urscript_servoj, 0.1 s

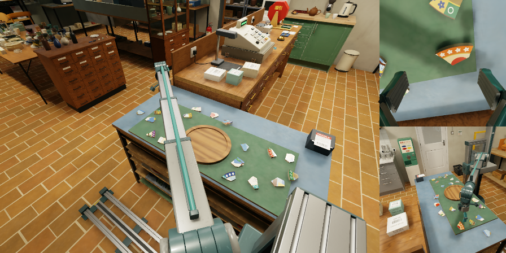R joints 42 93 240 249 -5 -90 -122, 751 -655 913, -2 -10 -100, 98 -17 0, 96. Torso joints 605. Base. Camera 4 103 1601, 43 -60 -68, -81 -59 0
servoj([0.7318, 1.6181, 0.240, 0.249, -0.0844, -1.5673, -2.1302])
rq_move(0)
set_torso([0.605])
set_base([0.000, 0.000, 0.0000])

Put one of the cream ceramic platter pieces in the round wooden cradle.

servoj([0.7462, 1.5779, 0.253, 0.262, -0.0268, -1.5638, -2.0466])
